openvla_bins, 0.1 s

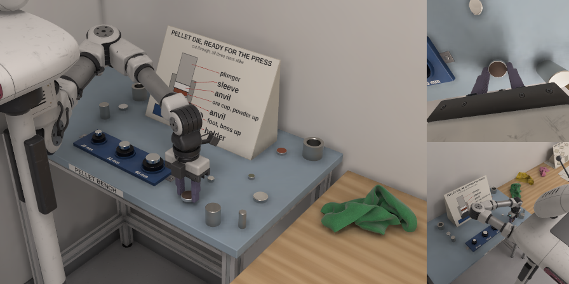R -66 134 1589, 0 84 55, 79 34 -52, 38. Base. Camera 992, 0 -84 -54

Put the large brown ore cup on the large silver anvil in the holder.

123 114 127 128 128 128 75 128 128 128
